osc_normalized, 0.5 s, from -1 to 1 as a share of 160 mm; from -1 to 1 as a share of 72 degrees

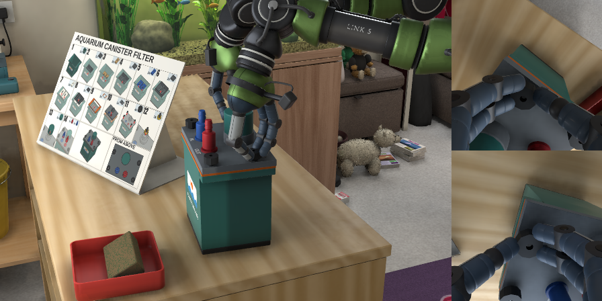R 666 -108 207, -2 13 -99, -53 84 12, 13, tips 0 -15 143, 12 14 146, -12 16 146. L 634 71 207, -7 -12 -99, 73 67 -13, 11, tips 0 14 143, 12 -10 144, -12 -18 146. Base. Camera 736 1124 672, -4 -91 -40, -100 6 -2

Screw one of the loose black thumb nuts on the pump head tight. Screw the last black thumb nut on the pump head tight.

[0.000, 0.002, 0.002, 0.000, 0.000, 0.000, 1.00, 0.000, -0.017, 0.016, 0.000, 0.000, 0.000, 0.000, 0.012, 0.010, 0.013, -0.019, 0.010, -0.009, -0.012, -0.154, 1.00, 0.000, 0.024, 0.016, 0.000, -0.014, 0.010, 0.000, -0.018, 0.012, 0.000, 0.000, 0.000]
